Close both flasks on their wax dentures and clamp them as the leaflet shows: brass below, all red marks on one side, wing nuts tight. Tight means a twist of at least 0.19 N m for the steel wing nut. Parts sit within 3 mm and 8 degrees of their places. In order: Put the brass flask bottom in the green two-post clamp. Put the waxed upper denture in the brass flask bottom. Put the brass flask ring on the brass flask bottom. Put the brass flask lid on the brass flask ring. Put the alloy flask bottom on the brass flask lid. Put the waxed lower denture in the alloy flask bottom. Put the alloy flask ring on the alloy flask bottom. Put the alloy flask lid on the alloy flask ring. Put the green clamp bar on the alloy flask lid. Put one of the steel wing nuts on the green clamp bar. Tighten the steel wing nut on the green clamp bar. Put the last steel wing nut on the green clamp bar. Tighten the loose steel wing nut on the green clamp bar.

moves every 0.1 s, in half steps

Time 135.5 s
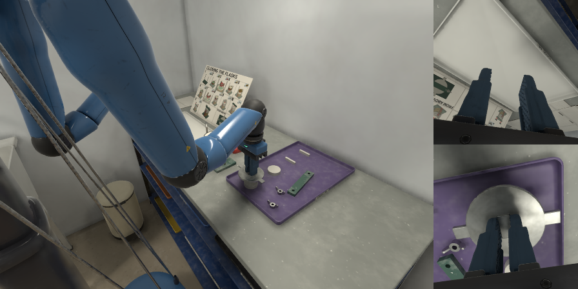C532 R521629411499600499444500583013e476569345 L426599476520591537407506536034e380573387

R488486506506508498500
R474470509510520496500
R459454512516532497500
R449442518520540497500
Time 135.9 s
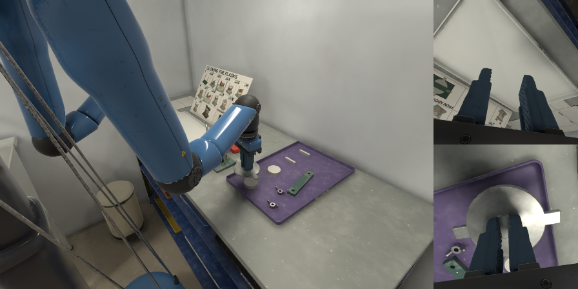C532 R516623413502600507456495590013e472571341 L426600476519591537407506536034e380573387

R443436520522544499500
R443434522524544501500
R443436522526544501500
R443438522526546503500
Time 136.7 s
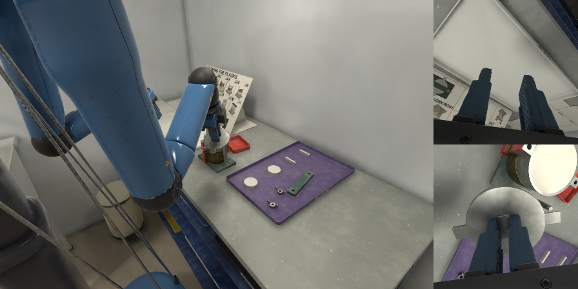C532 R490599424510595530528468590013e464572335 L426599475520591537407506536034e380573387

R464514549483546519500
R466516547481546519500
R466516547481546517500
R468516547479546515500
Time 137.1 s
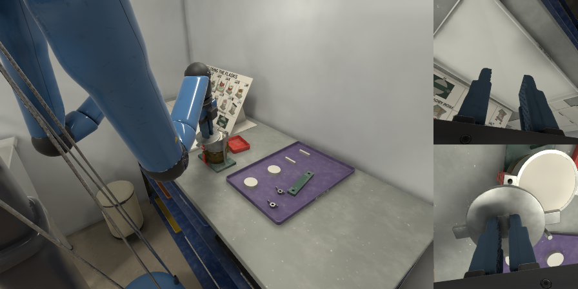C532 R482603435504599514562487577013e465568352 L426600476519591537407505536034e380573387

R478516549480544511500
R496514556484538509500
R526508555492524506500
R550504548498508502500
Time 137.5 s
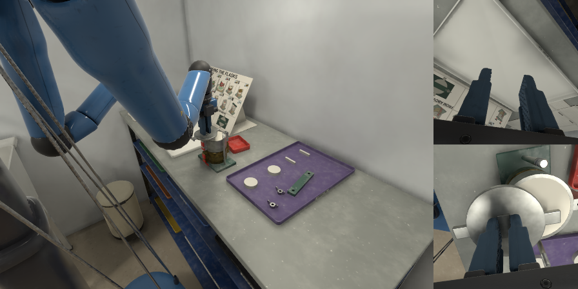C532 R482606447499600500582501558013e468559369 L425599476520591537407506536034e380573387

R547506532
R529508515
R512504504
hold
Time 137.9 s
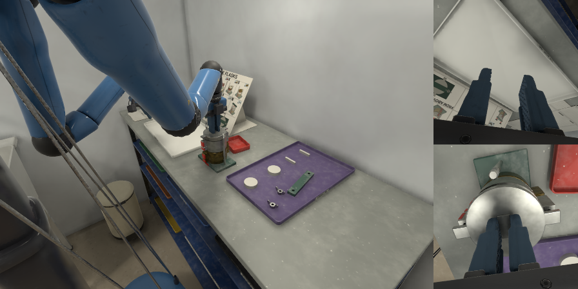C532 R489608452499600500582501557013e472555374 L426600476519591537407505536034e380573387

R500498500
hold
hold
R500502500
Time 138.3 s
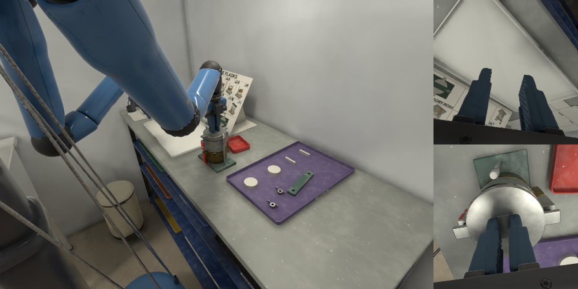C532 R489608452499600500582501558013e472555374 L426599476520591537407506536034e380573387

R500506500500502498500
R498514500
R498518498
R498512500
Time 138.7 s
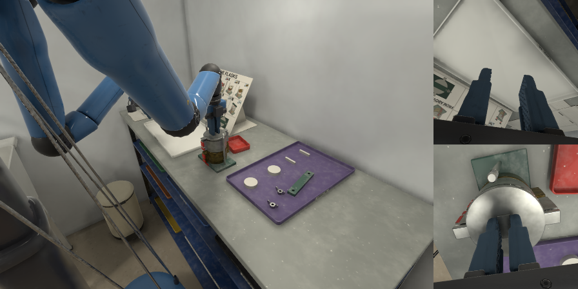C532 R489611452500600500582500557013e471555374 L426599476520591537407506536034e380573387

R500504500
hold
hold
R500500500500500500529
hold
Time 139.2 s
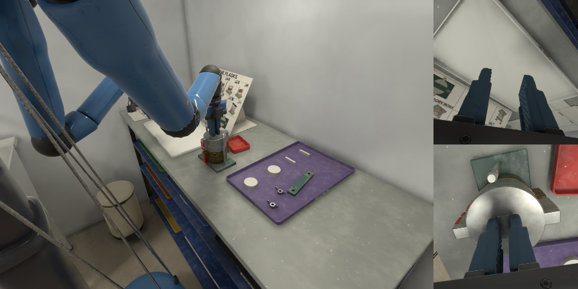C532 R489611452500600501582500557015e471555374 L426599476520591537407506536034e380573387

hold
hold
R500500500
hold
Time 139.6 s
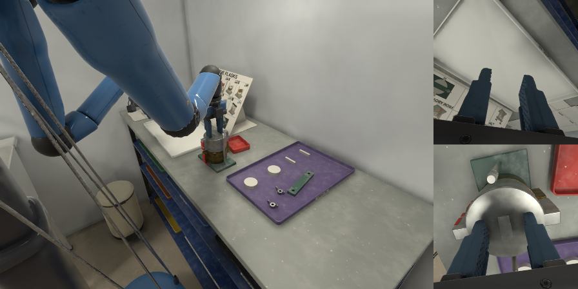C532 R489612452500600500582500557042e471555374 L426599476520591537407506536034e380573387

R500488500
R500466500
R506456490504494498500
R519460475512482494500
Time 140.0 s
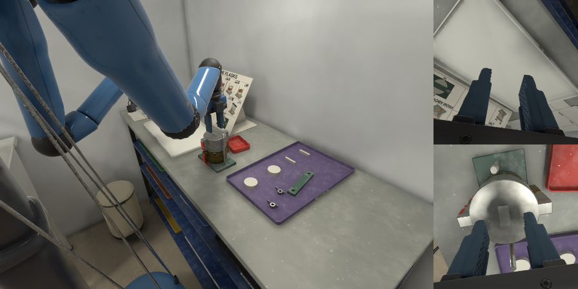C532 R490604451501600503580497560042e471556373 L426600476520591537407506536034e380573387

R530480459518472489500
R538504449525464485500
R544520442525460481500
R548526440525458477500
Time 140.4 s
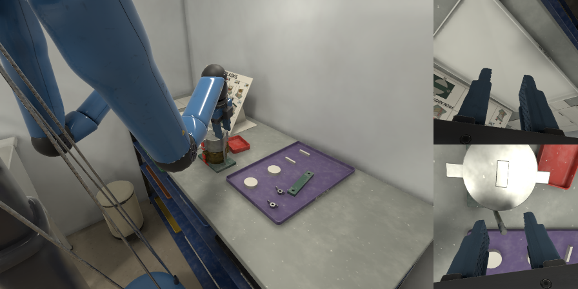C532 R499605440510597523559476577042e470566355 L426599476520591537407506536034e380573387

R556528438519456475500
R564530436511452472500
R572534437503448470500
R576536439495448470500
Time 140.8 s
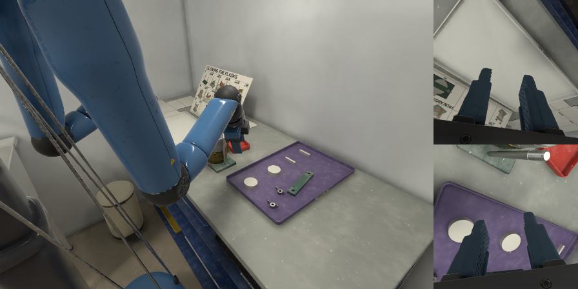C532 R514612426518592535519461590042e467572336 L426599476520591537407506536034e380573387

R580536443489448470500
R584536445483450471500
R586534449481450473500
R590534455481450473500
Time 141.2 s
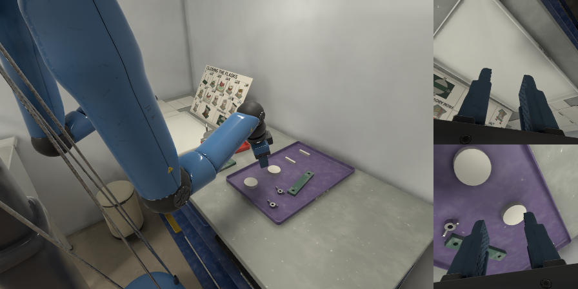C532 R533620414524591533475473593042e469573332 L426599476520591537407506536034e380573387

R594534462481450475500
R595534470481450477500
R595532476483452479500
R593530480483454481500
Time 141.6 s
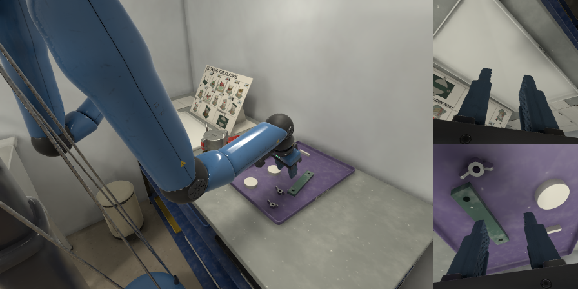C532 R554628407527591531439492579042e477571336 L426599476520591537407506536034e380573387

R576530489487464485500
R550530500492478490500
R524524503496490494500
R508510502
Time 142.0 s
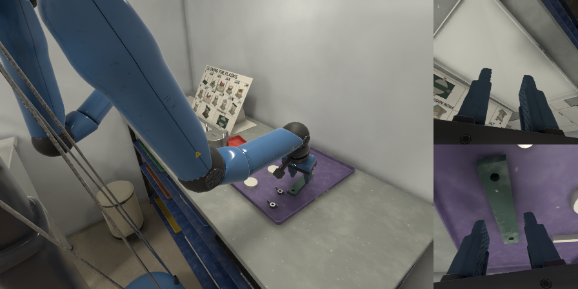C532 R564634407528591530428500569042e485568340 L426599476520591537407505536034e380573387

hold
hold
hold
R506516508
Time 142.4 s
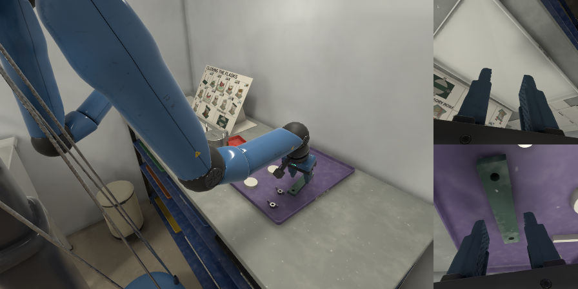C532 R564634407529591530428500569042e485568340 L426599476520591537407506536034e380573387

R512530512
R512532512
R510526510
hold
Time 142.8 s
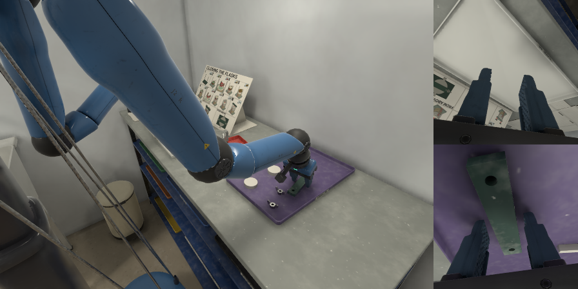C532 R567641409529591530428500569042e489565344 L426600476520591537407506536034e380573387

R500502500
hold
hold
R500498500500500500460
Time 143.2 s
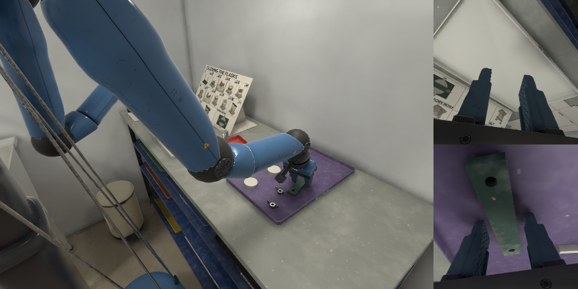C532 R567641409529591530428500569042e490565344 L426599476520591537407506536034e380573387

R500500500500500500460
R500500500500500500460
R500500500500500500466
hold
hold
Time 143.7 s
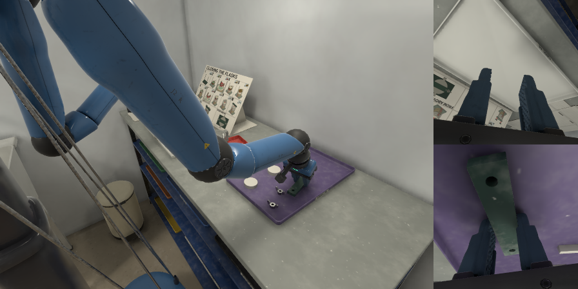C532 R567641409529591530428500569027e490565344 L426599476520591537407506536034e380573387

R500496500
R500484500
R500468500
R500460500
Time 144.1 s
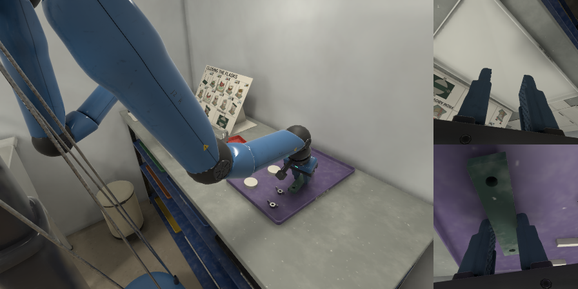C532 R567637409529591530428500569027e489566344 L426600476519591537407505536034e380573387

R498460500
R498474500
hold
hold
